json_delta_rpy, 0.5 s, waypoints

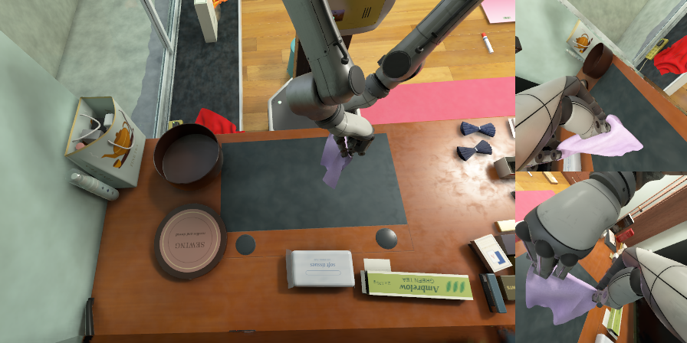R 593 -66 212, 30 4 -95, -1 100 4, 0, tips 17 42 135, 18 58 136, 7 48 68, -11 47 60. L 495 -73 167, 29 -3 -96, 1 100 -3, 0, tips 17 -40 136, 18 -56 136, 7 -49 67, -11 -46 60. Camera 882 -266 856, -36 -5 -93, 3 100 -7

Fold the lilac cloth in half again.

{"right": {"position": {"x": 0.9, "y": 23.1, "z": -18.4}, "rotation": {"roll": 8.3, "pitch": -2.2, "yaw": -0.2}, "thumb": {"thumb_x": 6.0, "thumb_y": 44.0, "thumb_z": -25.0}, "index": {"index_x": 8.8, "index_y": -44.9, "index_z": -27.8}, "middle": {"middle_x": 0.0, "middle_y": -0.8, "middle_z": 0.7}, "ring": {"ring_x": 0.0, "ring_y": 0.1, "ring_z": 0.0}}, "left": {"position": {"x": -0.1, "y": 23.2, "z": -14.7}, "rotation": {"roll": 8.3, "pitch": -2.2, "yaw": -0.5}, "thumb": {"thumb_x": 3.1, "thumb_y": -25.7, "thumb_z": -10.1}, "index": {"index_x": 3.8, "index_y": 22.9, "index_z": -10.0}, "middle": {"middle_x": 0.0, "middle_y": 0.0, "middle_z": 0.1}, "ring": {"ring_x": 0.0, "ring_y": 0.1, "ring_z": 0.0}}}
